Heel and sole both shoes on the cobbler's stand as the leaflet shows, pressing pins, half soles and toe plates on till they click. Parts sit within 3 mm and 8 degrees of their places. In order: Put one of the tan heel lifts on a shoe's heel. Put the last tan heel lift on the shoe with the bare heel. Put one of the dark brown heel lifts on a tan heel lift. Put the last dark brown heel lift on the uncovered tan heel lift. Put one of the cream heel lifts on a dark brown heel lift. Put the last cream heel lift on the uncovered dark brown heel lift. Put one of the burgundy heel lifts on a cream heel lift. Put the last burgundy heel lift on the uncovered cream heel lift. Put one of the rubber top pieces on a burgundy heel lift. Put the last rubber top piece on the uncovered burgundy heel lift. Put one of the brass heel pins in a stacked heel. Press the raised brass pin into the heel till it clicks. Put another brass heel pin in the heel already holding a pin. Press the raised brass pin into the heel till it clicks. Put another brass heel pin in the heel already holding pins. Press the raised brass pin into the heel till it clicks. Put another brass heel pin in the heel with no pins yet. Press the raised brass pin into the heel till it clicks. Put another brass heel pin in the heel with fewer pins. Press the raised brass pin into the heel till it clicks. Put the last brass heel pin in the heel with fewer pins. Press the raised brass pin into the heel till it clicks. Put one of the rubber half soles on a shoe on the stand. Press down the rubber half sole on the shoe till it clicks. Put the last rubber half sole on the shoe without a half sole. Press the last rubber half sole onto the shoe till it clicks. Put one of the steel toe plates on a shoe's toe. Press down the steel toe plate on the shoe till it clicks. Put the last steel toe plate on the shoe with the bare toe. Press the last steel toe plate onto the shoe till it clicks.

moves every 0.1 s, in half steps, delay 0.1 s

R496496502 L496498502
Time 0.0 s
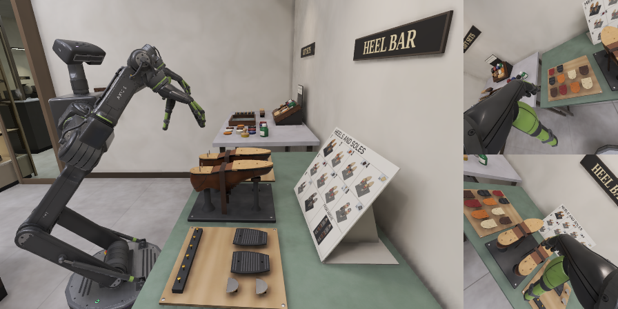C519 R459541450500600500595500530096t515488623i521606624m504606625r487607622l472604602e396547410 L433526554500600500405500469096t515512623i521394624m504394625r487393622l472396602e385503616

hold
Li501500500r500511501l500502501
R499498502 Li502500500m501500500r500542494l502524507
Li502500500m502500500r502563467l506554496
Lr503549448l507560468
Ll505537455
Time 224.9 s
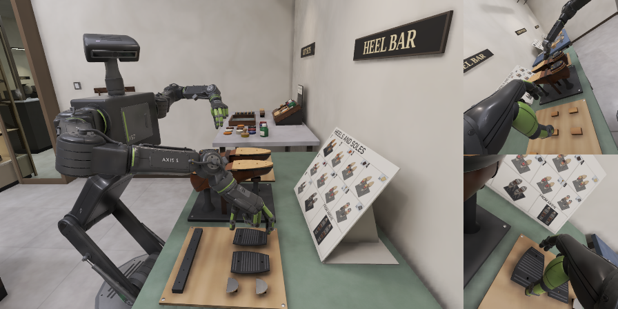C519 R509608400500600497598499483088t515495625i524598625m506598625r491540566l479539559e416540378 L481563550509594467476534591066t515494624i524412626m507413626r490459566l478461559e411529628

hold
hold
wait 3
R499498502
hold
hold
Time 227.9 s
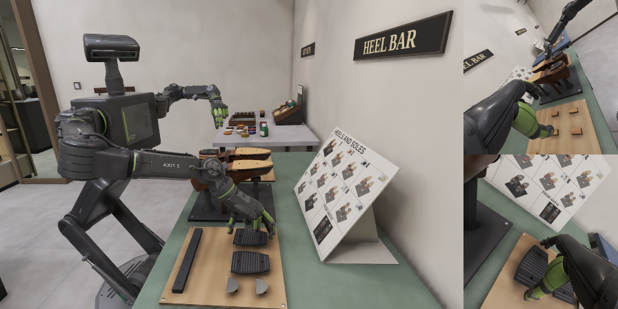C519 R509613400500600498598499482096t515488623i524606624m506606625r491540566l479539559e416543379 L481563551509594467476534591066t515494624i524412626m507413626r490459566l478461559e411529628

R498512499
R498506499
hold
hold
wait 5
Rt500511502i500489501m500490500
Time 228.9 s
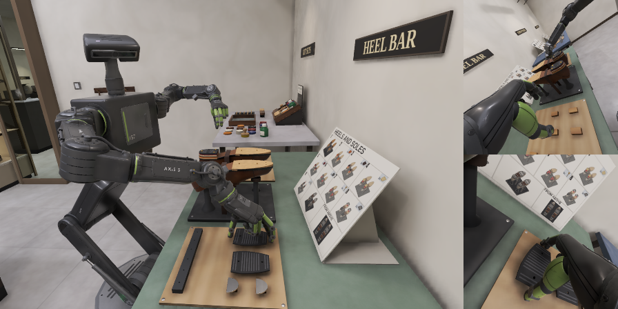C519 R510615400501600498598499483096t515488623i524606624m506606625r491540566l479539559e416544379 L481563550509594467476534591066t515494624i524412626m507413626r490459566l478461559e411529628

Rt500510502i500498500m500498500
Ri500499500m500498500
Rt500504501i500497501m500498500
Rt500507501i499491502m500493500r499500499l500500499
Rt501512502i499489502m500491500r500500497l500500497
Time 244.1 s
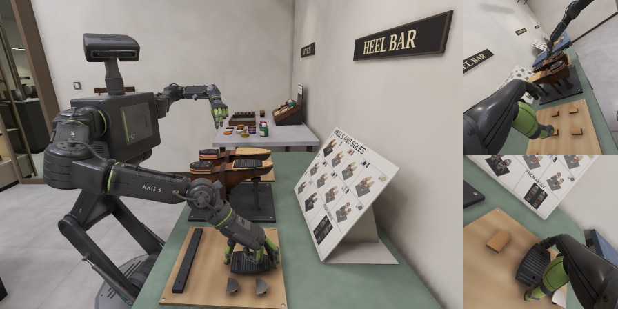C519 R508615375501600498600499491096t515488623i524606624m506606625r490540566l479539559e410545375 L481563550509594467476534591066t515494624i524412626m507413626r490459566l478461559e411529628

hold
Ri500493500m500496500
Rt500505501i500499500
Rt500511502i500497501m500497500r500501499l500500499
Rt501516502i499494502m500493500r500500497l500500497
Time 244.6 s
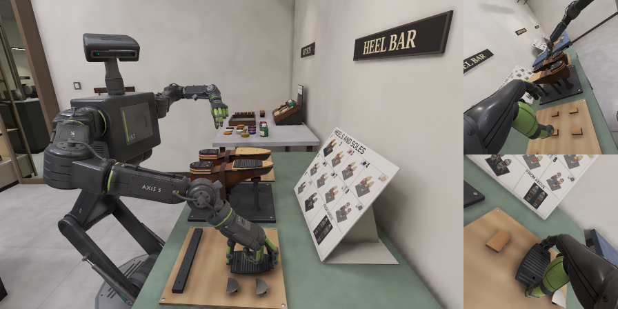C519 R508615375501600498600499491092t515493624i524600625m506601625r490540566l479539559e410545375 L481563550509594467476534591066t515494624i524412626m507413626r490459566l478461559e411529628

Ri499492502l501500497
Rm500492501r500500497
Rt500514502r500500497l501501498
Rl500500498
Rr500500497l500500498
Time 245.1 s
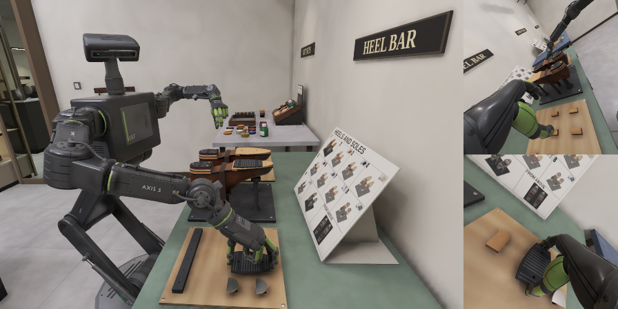C519 R508615375501600498600499491091t515495624i524601625m506600626r491540561l479540555e410545375 L481563550509594467476534591066t515494624i524412626m507413626r490459566l478461559e411529628

R499486502l500500498
R499466502r499501497l500501498
R500444513
R500428534
R502418554i500493502r500501499l500501499e501458498
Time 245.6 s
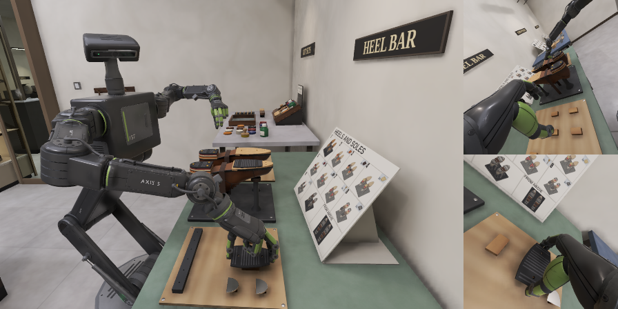C519 R508607377501600498600499491091t515495624i524600625m506600626r490541558l479541552e409541374 L481563550509594467476534591066t515494624i524412626m507413626r490459566l478461559e411529628

R505416569e507458504
R506418578e516458508
R504420579r500501499l500500499
R504414579
R503416578
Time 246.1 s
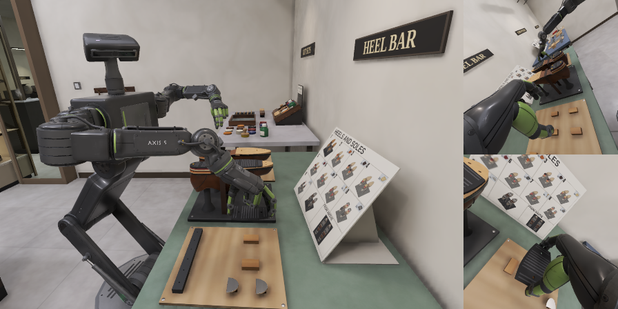C519 R509587395501600498600499491091t515495624i524600626m506600626r490542557l478542551e411532376 L481563550509594467476534591066t515494624i524412626m507413626r490459566l478461559e411529628

R502422582
R502430588e534458528
R504446595e537460534
R506466602502500501500
R507482610
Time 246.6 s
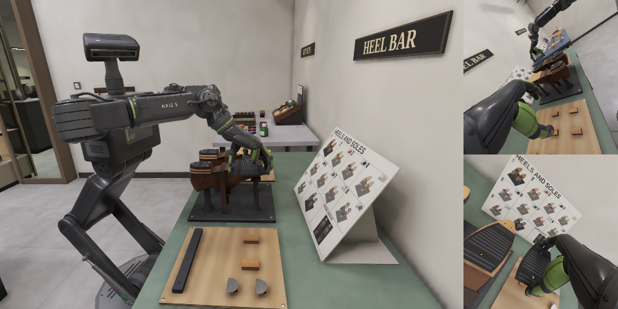C519 R511568418501600498600499491091t515495624i524600626m506600626r490542556l478542551e419522382 L481563550509594467476534591066t515494624i524412626m507413626r490459566l478461559e411529628

R507492610
R506500612500498500500e554484558
R506502612e554482566
R506500612
R504500608502500501500
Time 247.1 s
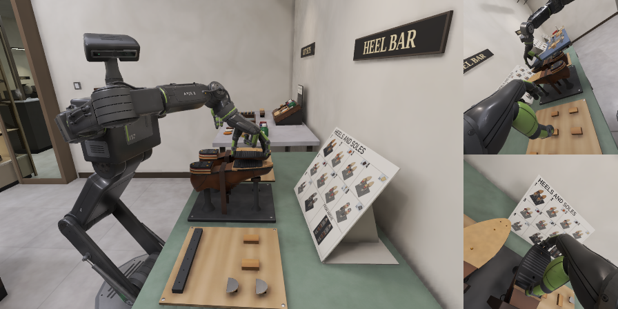C519 R513566449500600498600499491091t515495624i524600626m506600626r490542556l478542551e433517397 L481563551509594467476534591066t515494624i524412626m507413626r490459566l478461559e411529628

R505500603
R504502592
R502504572e528496560
R500508547
R498510524
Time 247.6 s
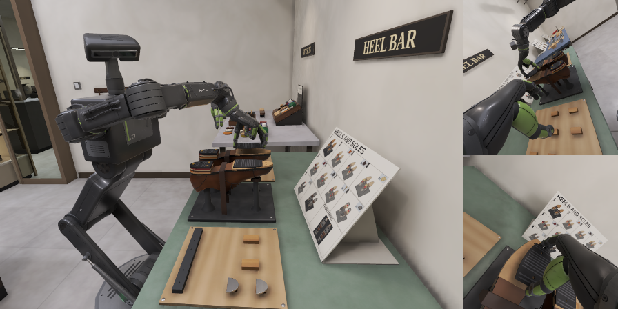C519 R515568475499600498600501491091t515495624i524600626m506600626r490542556l478542551e444517415 L481563551509594467476534591066t515494624i524412626m507413626r490459566l478461559e411529628

R496516507
R498512499
hold
R497500497
hold
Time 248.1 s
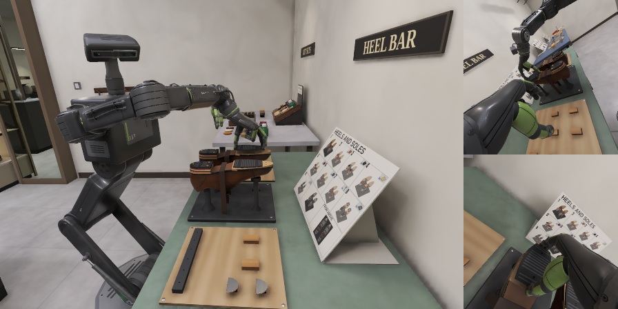C519 R515571478500600498600500491091t515495624i524600626m506600626r490542556l478542551e445518418 L481563550509594467477534591066t515494624i524412626m507413626r490459566l478461559e411529628

hold
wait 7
R495500496504500498500t499512502i500494501m500494500r500501500
R497502495508500496500t499510501i500495501m500495500
R497502495507500498500
R497502497t500509501i500496501m500496500
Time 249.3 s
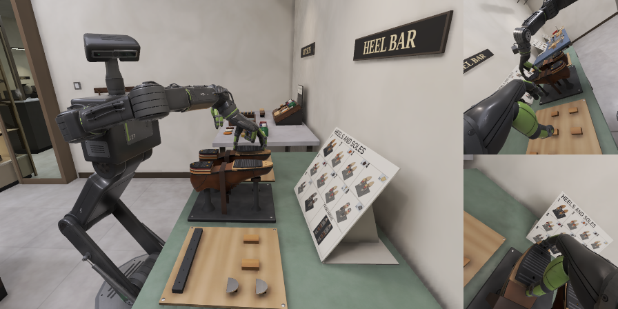C519 R515571478501600501600499491091t514494624i524600626m506600625r490543556l478542551e445519416 L481563551509594467476534591066t515494624i524412626m507413626r490459566l478461559e411529628

Rt501508502l500500501
Rm500496501r500500501
Ri499497501l501500501
R498500499t501508501m500497501r500499501
Rt500505501
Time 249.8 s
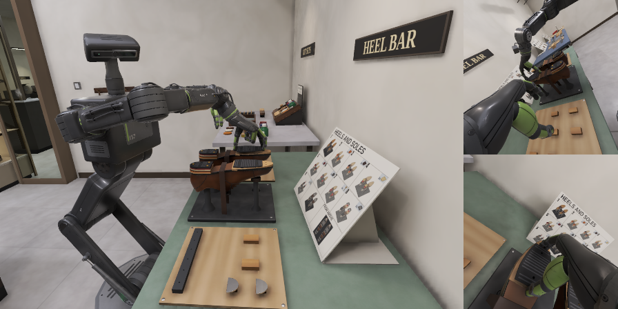C519 R515572478501600502600499491092t514494624i524601626m506601625r490543557l478542552e445519415 L481563551509594467476534591066t515494624i524412626m507413626r490459566l478461559e411529628

Rt500502500i500499500m500499500r500500499l499500500
Rt500499500i501501500m500501500r500501499
Rt500497500m500503500
Rt500496499i500504499m500505500
Rt500495499m500506500r500499502l501498502
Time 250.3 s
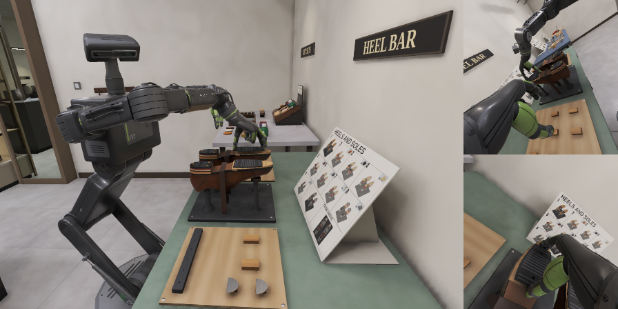C519 R515572478501600502600499491096t514491624i525603625m506602625r490543557l477541552e445519415 L481563551509594467477534591066t515494624i524412626m507413626r490459566l478461559e411529628

Rt500497499m500505500r500497504l501499503
Rm500504500r500498506l501499506
hold
R498498499t501500500r500500502l501499504
R497488497r500500502l500500502
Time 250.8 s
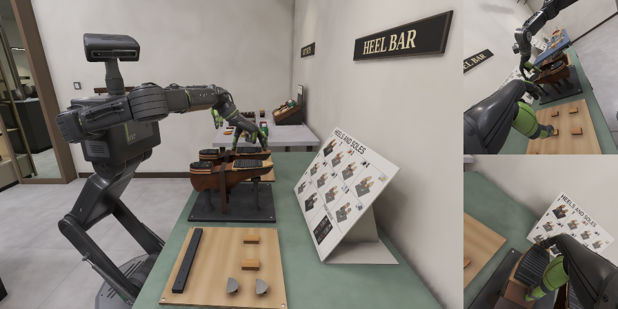C519 R515572478501600502600499491096t514488623i524605624m506607625r490541563l478540558e445519415 L481563551509594467477534591066t515494624i524412626m507413626r490459566l478461559e411529628

R493478499l500500501
R477480502498502499500m500499500r500500502l500500501
R459488505497502500500m500498500r500500502
R446496505496500502500e491480492
R441498505493500502500
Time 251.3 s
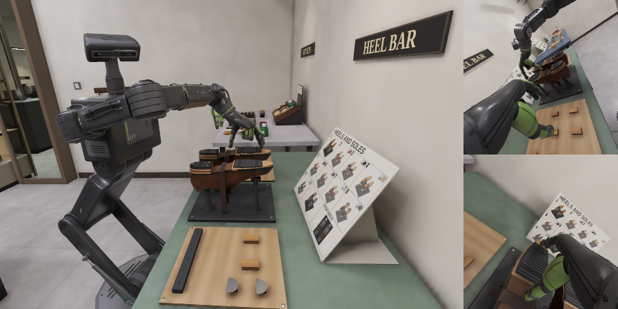C519 R509569479501600501600499490096t515488623i524606624m506607625r490540566l478539560e443516414 L481563551509594467476534591066t515494624i524412626m507413626r490459566l478461559e411529628

R452498504
R469498503
R484498500499500502500
R493498499
hold
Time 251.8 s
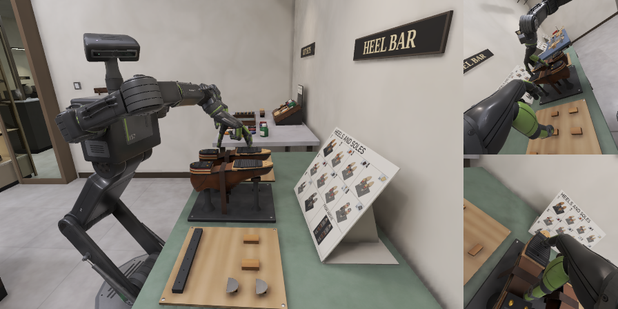C519 R500569479500600498600500490096t516488623i524606624m506607625r490540566l478539560e442514413 L481563551509594467476534591066t515494624i524412626m507413626r490459566l478461559e411529628

hold
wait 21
R498504499
R498510499
R498512499
R498512499
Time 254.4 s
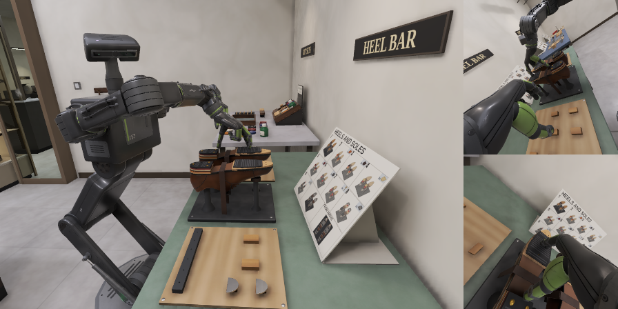C519 R500570479500600498600500490096t516488623i524606624m506607625r490540566l478539560e442514413 L481563551509594467476534591066t515494624i524412626m507413626r490459566l478461559e411529628

R496514499
R496518499
hold
Rm500499501
Rm500498501
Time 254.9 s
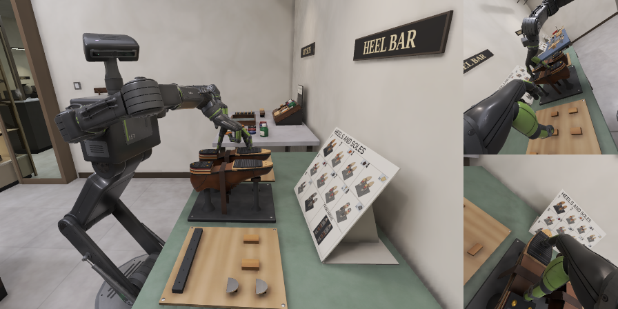C519 R500571480502600497599497490096t516488623i524606624m506608624r490540566l478539560e443515413 L481563551509594467477534591066t515494624i524412626m507413626r490459566l478461559e411529628

hold
Rm501498502
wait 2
R498514496
R498508496
R498492496
R499480489
R499476473
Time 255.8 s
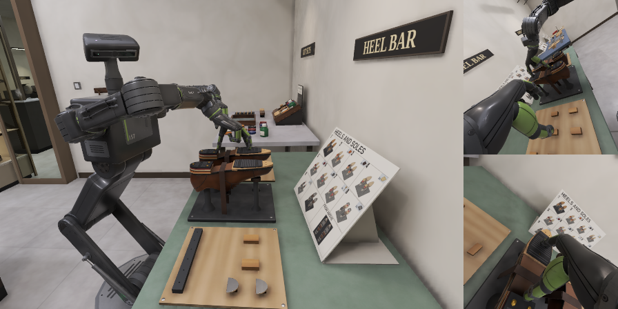C519 R500571479501600497600498490096t516488623i524606624m507607626r490540566l478539560e442515413 L481563551509594467476534591066t515494624i524412626m507413626r490459566l478461559e411529628

R494480451m500500499e477488465
R494486422m500501499
R493492403
R493496393
R493496393500502500500e444510430
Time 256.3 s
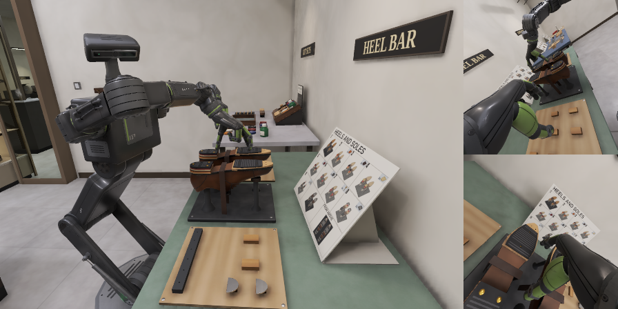C519 R499567464500600498600500490096t516488623i524606624m507606625r490540566l478539560e435514400 L481563551509594467477534591066t515494624i524412626m507413626r490459566l478461559e411529628

R493496393e442510436
R494496391500502500500e441510443
R494498391e440514447
R496498392e442516454
R493506393502502501500e444520458
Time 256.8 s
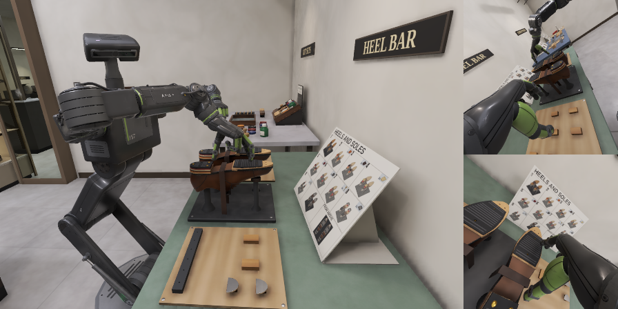C519 R498566434500600498599500489096t516488623i524606624m507606625r490540566l478539560e419518383 L481563551509594467476534591066t515494624i524412626m507413626r490459566l478461559e411529628

R495516394e447522464
R495528397
R495542402
R496550405501502498500
R496556408
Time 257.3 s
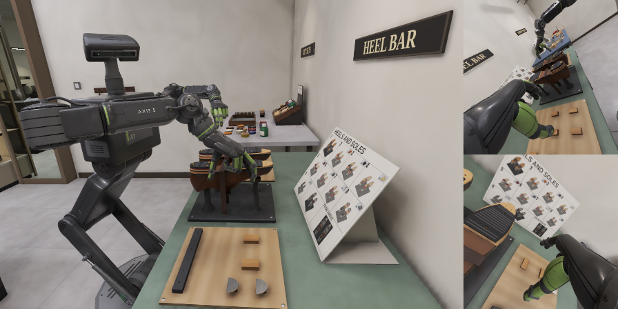C519 R498573406499600499599501488096t516488623i524606624m507606625r490540566l478539560e405525374 L481563551509594467476534591066t515494624i524412626m507413626r490459566l478461559e411529628

R495558410
R496556411e479520491
R496556411500502500500
R496556411
R495556410
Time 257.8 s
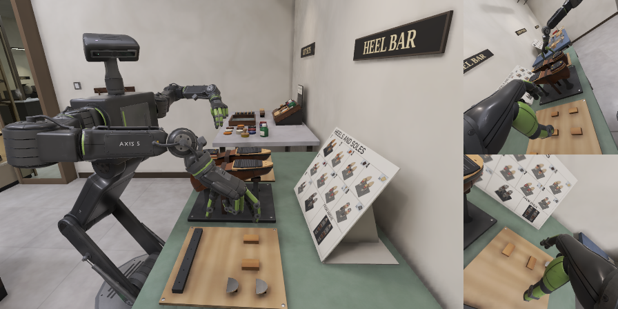C519 R497590379499600500599501487096t516488623i524606624m507606625r490540566l478539560e398534370 L481563550509594467476534591066t515494624i524412626m507413626r490459566l478461559e411529628

R496552411
R495550418
R494548435498502499500
R496542461
R498534480
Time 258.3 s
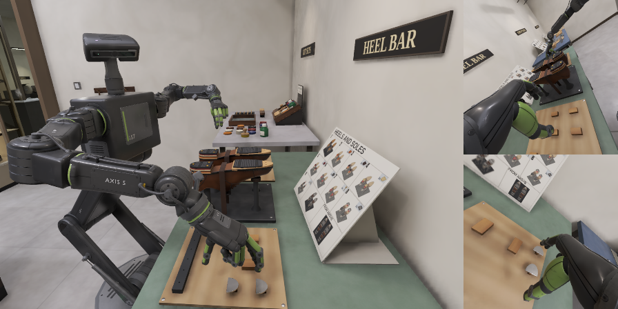C519 R496605358499600500599501486096t515488623i524606624m507606625r490540566l478539560e399541370 L481563550509594467476534591066t515494624i524412626m507413626r490459566l478461559e411529628

R498524493500500500500
R500514500
hold
hold
hold
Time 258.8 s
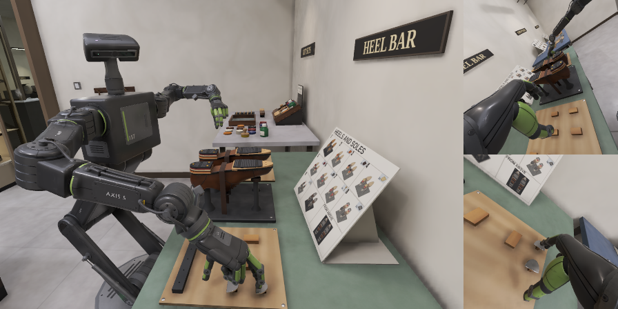C519 R496610357499600500599501486096t515488623i524606624m507606625r490540566l478539560e400543371 L481563550509594467476534591066t515494624i524412626m507413626r490459566l478461559e411529628

R497498500
hold
R499498502
hold
R499498502
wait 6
Ri499500500m499500500
Ri497500500m499488501
Ri495500499m498457488
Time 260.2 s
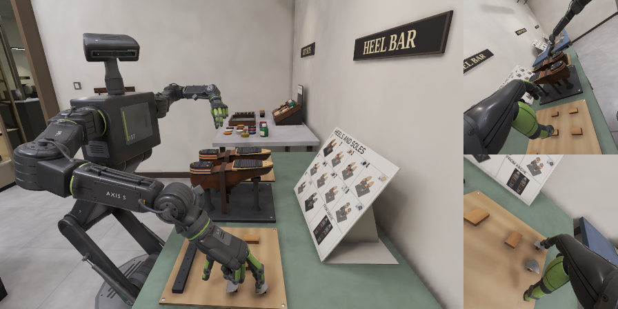C519 R496610357499600500599500486096t515488623i523606624m506603626r490540566l478539560e399543371 L481563550509594467477534591066t515494624i524412626m507413626r490459566l478461559e411529628

Ri493500499m499442464
Ri494501499m501458455
Rm501482467
hold
Rm500498493
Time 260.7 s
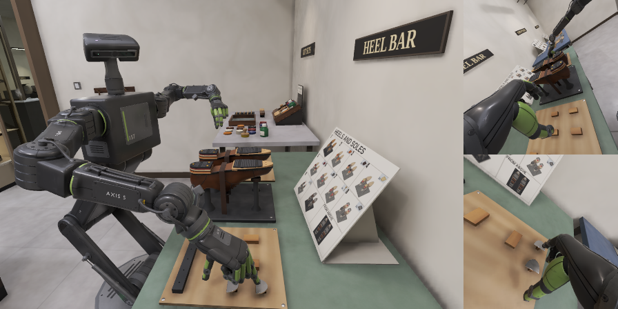C519 R496610357499600500599500486071t515487623i515604624m506544579r490540566l478539560e399543371 L481563550509594467476534591066t515494624i524412626m507413626r490459566l478461559e411529628

Rm500500496
hold
hold
R499500502500496500500t499509502i500496501
R499502502500490500500t500516501i500488501
